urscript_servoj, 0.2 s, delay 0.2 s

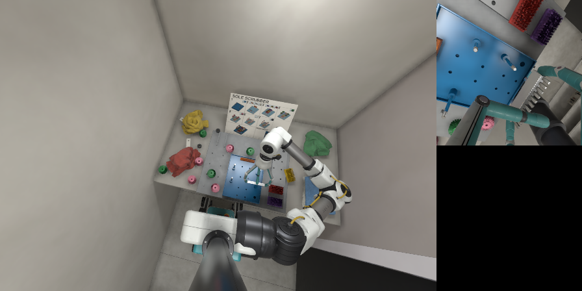R joints 48 49 -52 121 -95 113 69, 296 -167 960, -29 1 -96, -95 7 29, 102, tips 0 54 154, 52 28 200, -51 31 200. Torso joints 417. Base. Camera 43 1 1919, 40 7 -92, 16 -99 -1
servoj([0.8431, 0.8586, -0.9162, 2.1094, -1.6665, 1.9723, 1.2062])
rq_move(106)
set_thumb([0.000, 0.054, 0.154])
set_index([0.052, 0.028, 0.200])
set_middle([-0.051, 0.031, 0.200])
set_torso([0.417])
set_base([0.000, 0.000, 0.0000])

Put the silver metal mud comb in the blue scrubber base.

servoj([0.9335, 0.7797, -1.2041, 2.0551, -1.5587, 1.8220, 1.3249])
rq_move(127)
set_index([0.033, 0.025, 0.199])
set_middle([-0.031, 0.028, 0.199])
set_base([0.000, 0.000, 0.0001])
